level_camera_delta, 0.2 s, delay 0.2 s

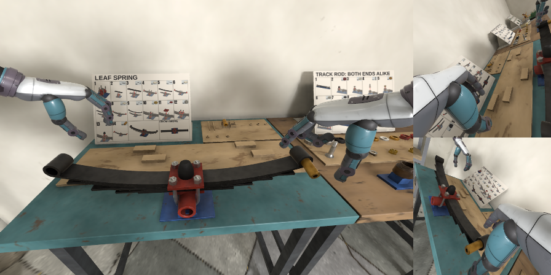R 235 221 286, -8 98 17, -68 -17 71, 71, tips 21 -5 154, 22 120 155, 9 54 93. L -335 216 424, 19 97 18, -69 26 -68, 57, tips 21 -19 153, 30 -97 155, 6 -96 155. Base. Head -4 31. Camera 386, 0 52 86, 100 0 0

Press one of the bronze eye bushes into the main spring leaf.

R499505504492530499499t500500500i500500500m500500499 L500500500500500500499t500500500i500500500m500500500 B500500500
